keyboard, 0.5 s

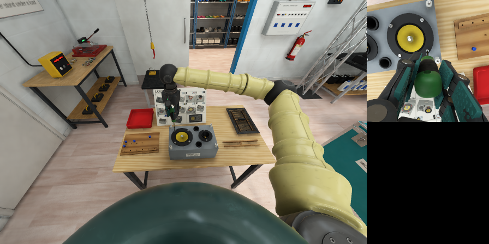R -60 487 507, 1 100 0, -92 1 40, 30. Base. Head -5 48. Camera 801, 0 74 67, 100 0 0

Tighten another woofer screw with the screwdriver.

> a2 w3 e54 x30
